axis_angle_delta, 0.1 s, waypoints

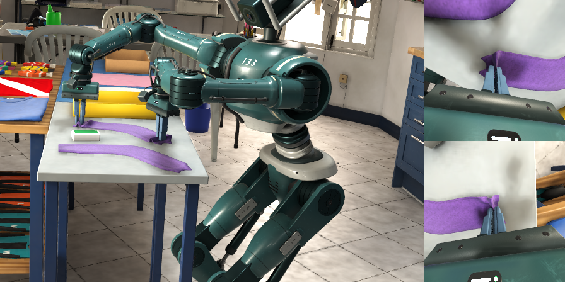R 499 -325 18, 1 0 -100, 94 -33 1, 4. L 303 -114 19, -1 -1 -100, 23 -97 1, 4. Base. Camera 991 1651 559, -42 -86 -28, -91 42 8

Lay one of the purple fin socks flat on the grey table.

right position: 0.4 1.7 7.7; rotation: 0.88 0.33 -0.35 0.3; gripper: 0.2
left position: 0.3 1.6 7.6; rotation: -0.23 0.96 -0.15 0.3; gripper: 0.6
base: 0.0 0.0 0.0
